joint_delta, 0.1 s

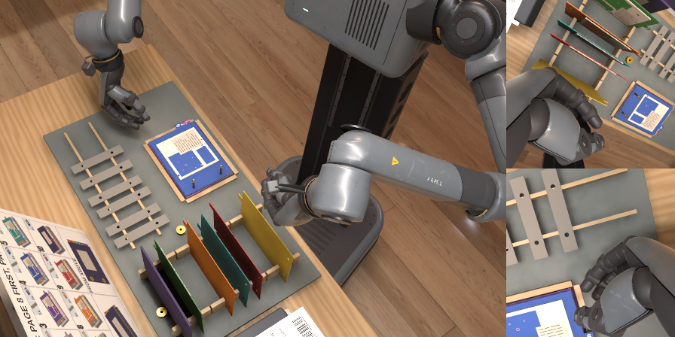R joints 13 95 -46 123 94 -48 96, 395 -300 71, -19 80 -57, 29 -51 -81, 19, tips 17 29 124, 25 64 125, 6 64 124, -13 40 66. L joints 30 57 -23 124 99 -91 111, 432 85 257, -50 -79 -36, -34 -20 92, 5, tips 17 -36 124, 24 -58 124, 6 -58 124, -14 -58 121. Torso joints 732. Camera 903 357 1091, -47 -31 -83, -63 77 6

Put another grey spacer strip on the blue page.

R506493505492493500421499t500500500i500500500m500500501r500500500 Lt501499500i500501500m500500500r500500500
